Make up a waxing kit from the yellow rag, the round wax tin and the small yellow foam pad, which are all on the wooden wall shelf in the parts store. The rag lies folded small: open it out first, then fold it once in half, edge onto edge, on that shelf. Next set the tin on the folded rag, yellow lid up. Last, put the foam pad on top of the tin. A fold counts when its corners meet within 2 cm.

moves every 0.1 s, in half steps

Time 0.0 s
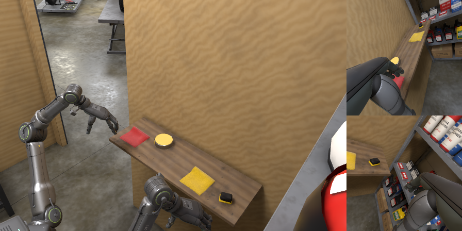C535 R527720396500600500599500510114t518487647i525624648m505625649r485625645l467623622e461730353 L421721522500600500401500490114t518513647i525376648m505376649r485375645l467377622e334724517

R497498496 L497498496
L497496496
R497492496e498492504 L497490496e504494502
R497484496e499486502 L496484498e504486502
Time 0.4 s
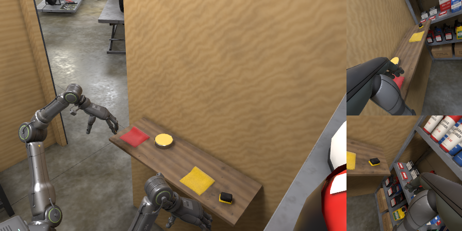C535 R527720396500600500599500510114t518487647i525624648m505625649r485625645l467623622e461729353 L421720522500600500401500490114t518513647i525376648m505376649r485375645l467377622e334724517

R496476495e499476502 L496474498e503478504
R496468495e499468502 L496466498e503470504
R496458498e499460502 L497458496e504460502
R497450496e498450504 L497448496e504452502
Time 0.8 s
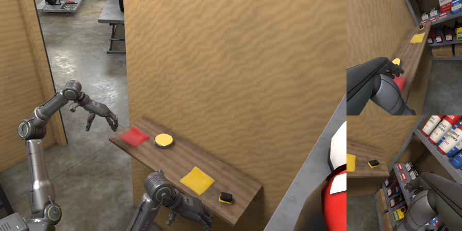C535 R527715396500600500599500510114t518487647i525624648m505625649r485625645l467623622e461725353 L421715522500600500401500490114t518513647i525376648m505376649r485375645l467377622e334719517

R497442496e494440503 L497442496e503444499
R497434496e486428504 L499434497e504434493
R497428496e482420504 L499428497e504430488
R495430497e486424504 L497430496e504432493
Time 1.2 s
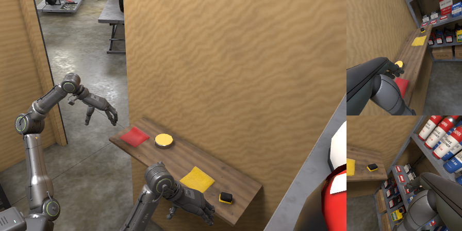C535 R527706396500600500599500510114t518487647i525624648m505625649r485625645l467623622e459715353 L421707522500600500401500490114t518513647i525376648m505376649r485375645l467377622e334709516

R495432497e489428503 L497432496e505436496
R497440496e496438503 L496438498e504440502
R497442496e498440504 L498440499e504442502
R497442496e496440503 L499440497e504442502
